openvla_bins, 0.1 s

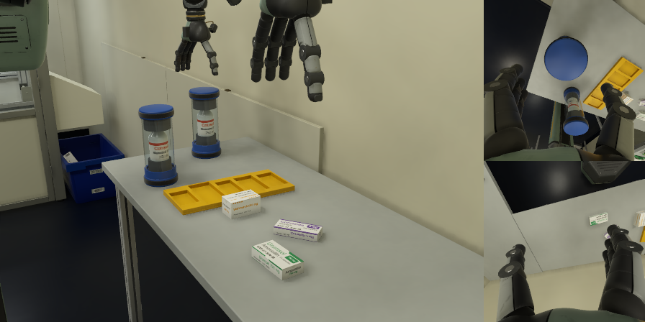R 68 -115 734, 1 94 34, -34 -31 89, 126, tips 0 -75 145, 23 74 147, 0 74 147, -23 74 147. L -138 -294 1654, 2 94 34, 77 20 -61, 124, tips 0 71 145, 23 -71 146, 0 -71 147, -23 -70 146. Base. Camera 574, -1 -94 -34

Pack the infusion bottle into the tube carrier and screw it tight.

128 128 128 128 128 128 255 128 128 128 128 128 128 128 128 128 128 128 128 119 129 114 128 128 128 252 128 128 128 128 128 128 128 128 128 128 128 128 128 128 128
